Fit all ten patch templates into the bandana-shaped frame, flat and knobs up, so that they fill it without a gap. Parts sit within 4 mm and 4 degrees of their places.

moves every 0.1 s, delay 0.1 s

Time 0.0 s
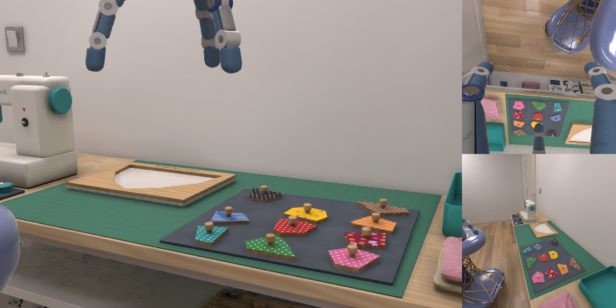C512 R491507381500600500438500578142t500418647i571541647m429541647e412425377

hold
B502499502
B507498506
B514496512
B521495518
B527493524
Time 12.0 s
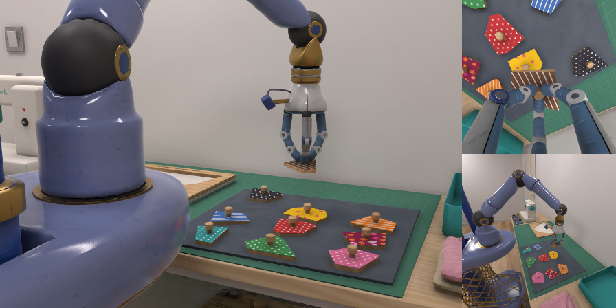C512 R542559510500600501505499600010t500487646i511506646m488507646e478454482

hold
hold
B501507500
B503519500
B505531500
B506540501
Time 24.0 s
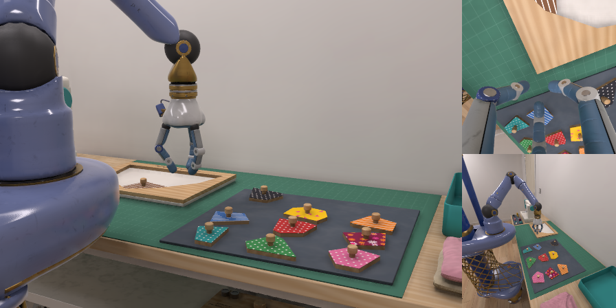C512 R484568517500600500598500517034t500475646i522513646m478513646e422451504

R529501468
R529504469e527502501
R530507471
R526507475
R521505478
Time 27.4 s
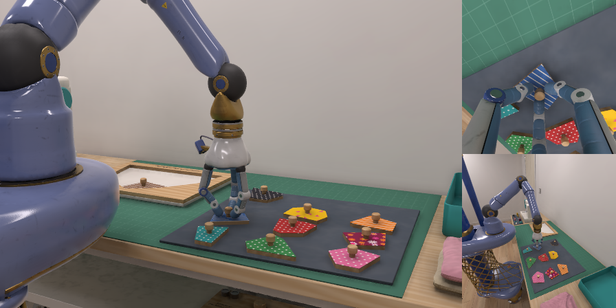C512 R502584496500600500598500517018t500483646i515509646m486509646e450459506

Rt500504500i496498500m504497500
Rt500504500i496497500m504498500
Rt500502499i497498498m503498498
Rt500508496i489494494m511494494
Rt500513492i482490488m518490488
Rt500515491i481489487m520489487
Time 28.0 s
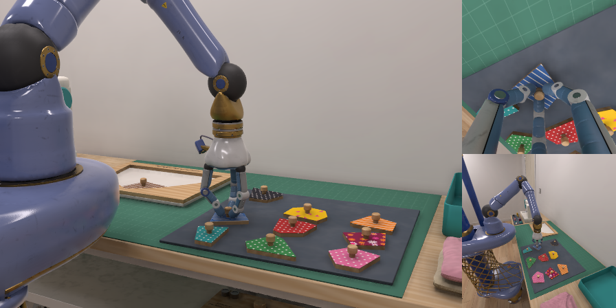C512 R502584496500600500598500517011t500487646i512507646m488507646e450459506

hold
Rt500514493
hold
hold
R500493500
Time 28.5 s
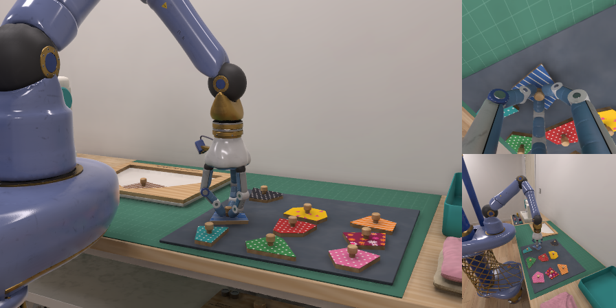C512 R502584496500600500598500517010t500487646i511507646m489506646e450459506

R499486500
R498480503500496500500e487489496
R498478506500491500500
R498481511500486500500
R498487514500483500500
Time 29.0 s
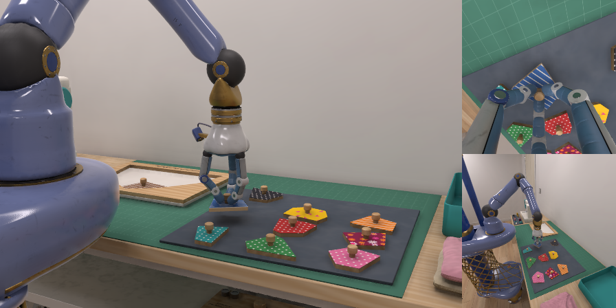C512 R502575498500600501597499526010t500487646i511507646m489506646e444453504

R498492517500482500500
R497496517499482500500
R496496518500482500500
R497496518500482500500e494500501
R497496518500482500500
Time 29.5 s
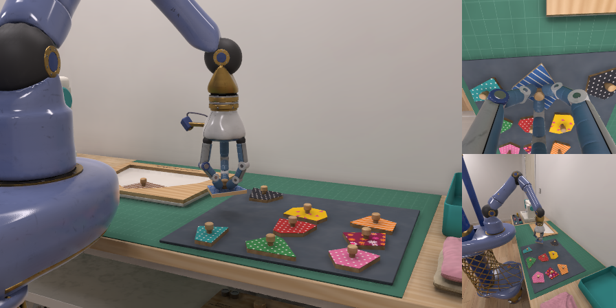C512 R500571507500600500582499557010t500487646i511507646m489506646e441452503

R496497520500482500500
R495497520500482500500
R496497521500482500500
R496498521501482501500
R496499520501482501500
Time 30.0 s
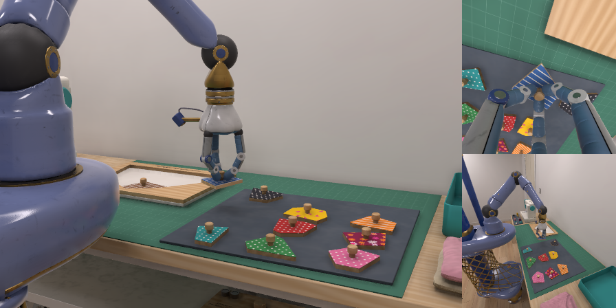C512 R498570518500600500558500581010t500487646i511507646m489506646e440452504

R496499520500482500500
R495499521500482500500e496504505
R495499521501482500500
R496500521501481500500
R496500520500481500500
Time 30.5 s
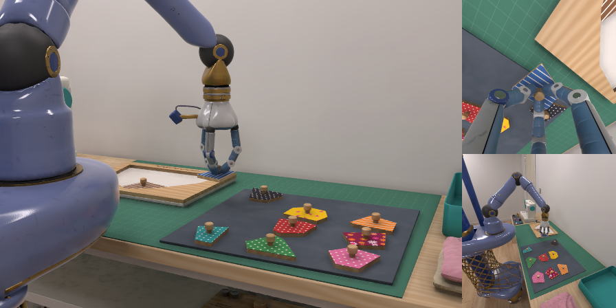C512 R496569529500600501528500596010t500487646i511507646m489506646e439454505

R496499519500482500500
R496498519501483500500
R496499520501482500500
R496500520500482500500
R496501520500482500500
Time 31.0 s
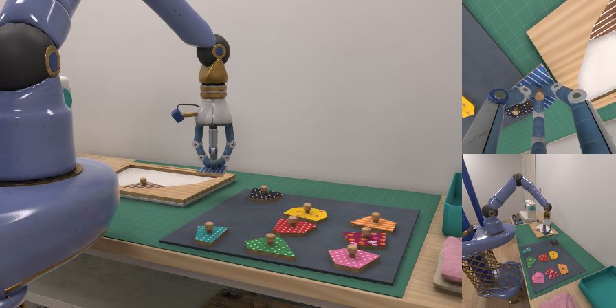C512 R494569540499600500493500600010t500487646i511507646m489506646e440456507

R496501521500482500500e499508506
R496500521501482500500
R495500521501482500500
R495500520500482500500
R495500520500482500500
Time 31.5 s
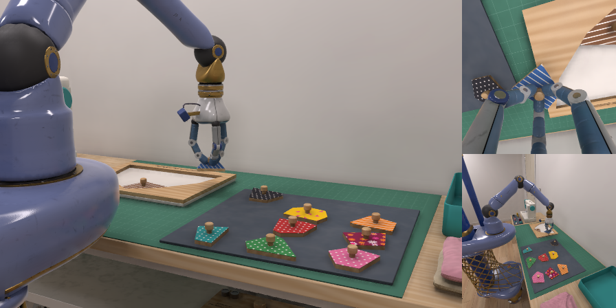C512 R492570551499600500461500592010t500487646i511507646m489506646e440460510

R495500519501482500500
R496501518501482500500
R496502519501481500500
R496502519501482500500t500514492i483488488m519490488
R497502518500482500500
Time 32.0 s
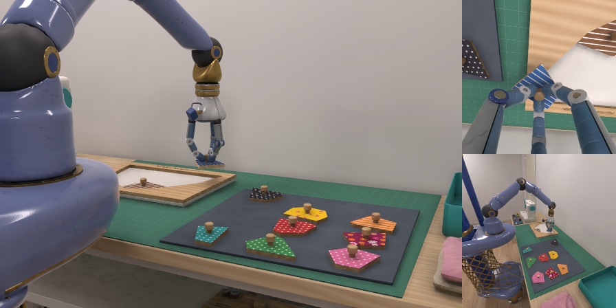C512 R489570563499600500429499571010t500487646i512507646m489506646e443464512

R496503518500482500500
R496503517501482500500e501511507
R496502514501484500500
R496502512501486500500
R498505509500488500500
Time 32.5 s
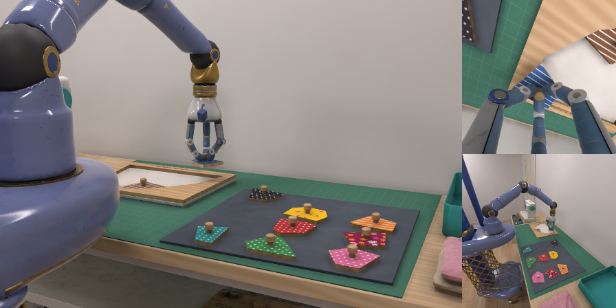C512 R487572571499600500412499548010t500487646i512507646m489506646e444469515

R499509507500491500500
R499512505501494500500
R499513503501497500500
R500511501
R501509500
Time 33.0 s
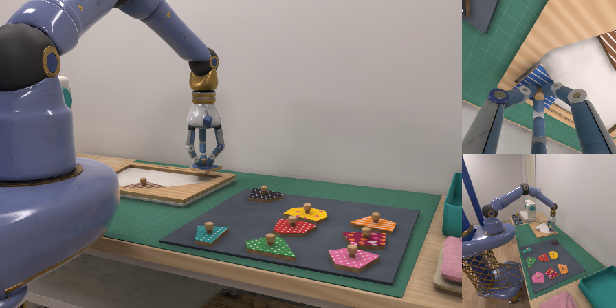C512 R487578574499600500407499536010t500487646i512507646m489506646e446474517

R501505500500500500500
R500503500
hold
hold
hold
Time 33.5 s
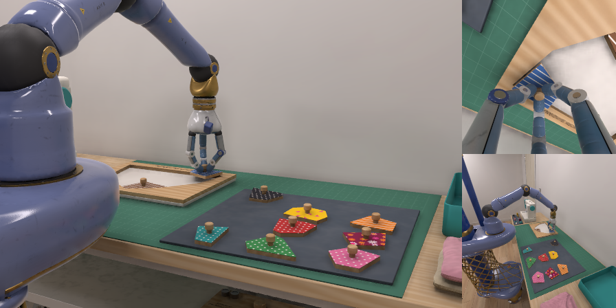C512 R487580574499600500407499536010t500487646i512507646m489506646e446475517

R499500499
R498500498500501500500
R499501499i482489488
hold
R500503500
R500503500
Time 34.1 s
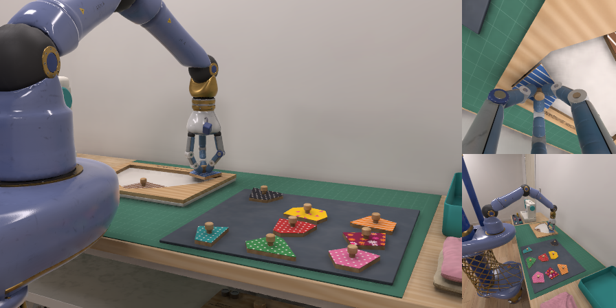C512 R486581573499600500407499537010t500487646i512507646m489506646e446475517

R500504500
R499504500
R499504500
R500503500
R501502500
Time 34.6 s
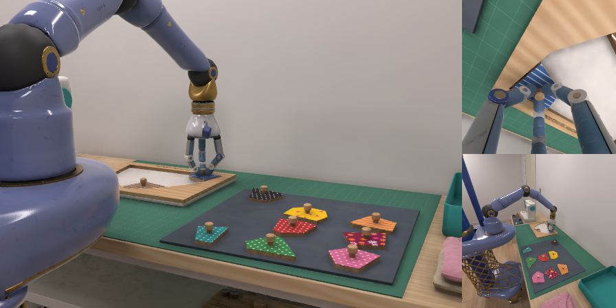C512 R486583573499600500407499537010t500487646i512507646m489506646e446476518

R502501500
R502500500
R502500500
hold
R501499500
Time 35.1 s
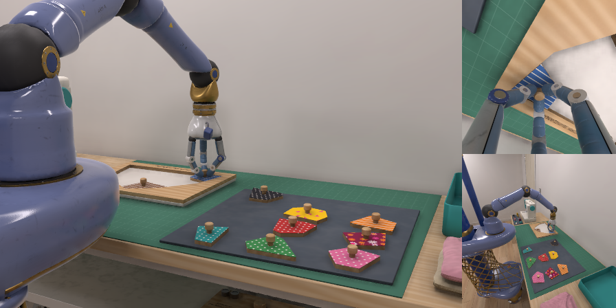C512 R487583573499600500407499537010t500487646i512507646m489506646e447477518

hold
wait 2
Rt500507497i490494495m510495495
Rt500499500i499500500m501500500
Ri501500500m499500500
Rt500499500i501501500m499501500
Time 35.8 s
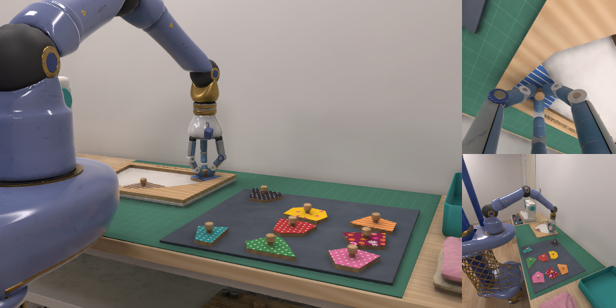C512 R487583573499600500407499537012t500486646i513507646m488507646e447477518

Rt500499499i501501499m498501499
Rt500498499i502501499m498501499
Rt500490500i508505500m491505500
Rt500491501
Ri506503501
hold
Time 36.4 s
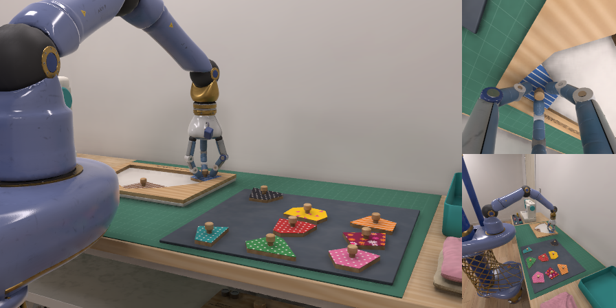C512 R487583573499600500407499537030t500476646i520512646m480511646e447477518

hold
hold
R500499500
R500498500
R500494500
R500489499
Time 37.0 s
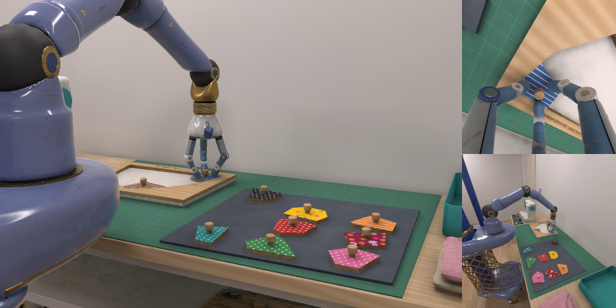C512 R487582573499600500407499537033t500475647i521512647m478512646e447476518

R500485500
R500484500499500500500
R500485500
R500487500
R500491500
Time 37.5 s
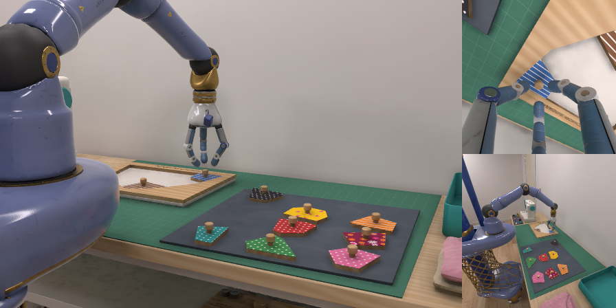C512 R487574573499600500407499537033t500475647i521512647m478512646e446472516

hold
R500499500
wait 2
R502498494
R504497486
R507496477
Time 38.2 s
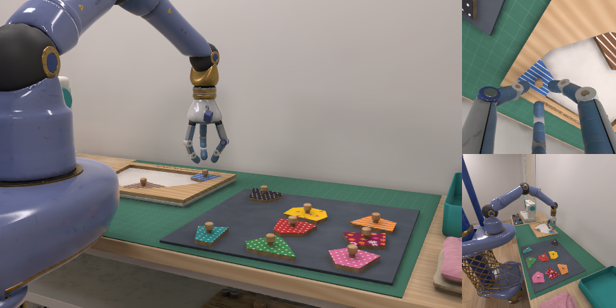C512 R488573572499600500407499537033t500475647i521512647m478512646e446469515

R509495470500501500500e499480489
R511495461
R513496455500501499500
R514495453499502500500
R514493453499502500500
